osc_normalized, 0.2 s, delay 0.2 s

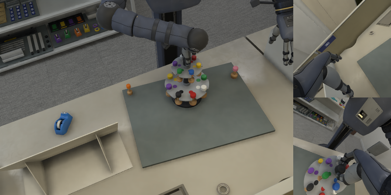R 447 -57 240, -3 -1 -100, -98 19 2, 24, tips 15 28 124, 24 67 125, 6 67 125, -10 40 61, -21 40 55. L 571 250 303, 0 0 -100, -100 0 0, 96, tips 15 12 123, 21 -106 124, 4 -106 125, -13 -107 122, -28 -104 102. Camera 1249 -313 1045, -63 6 -77, 21 97 -10

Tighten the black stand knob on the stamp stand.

[-0.006, -0.003, -0.002, -0.013, 0.001, -0.632, 0.82, 0.000, 0.006, 0.000, 0.000, -0.011, -0.002, 0.000, -0.007, -0.001, 0.000, 0.000, 0.000, -0.004, -0.002, -0.009, 0.000, 0.000, 0.000, 0.000, 0.000, 0.000, -1.00, 0.000, 0.000, 0.000, 0.000, 0.000, 0.000, 0.000, 0.000, 0.000, 0.000, 0.000, 0.000, 0.000, 0.000, 0.000]
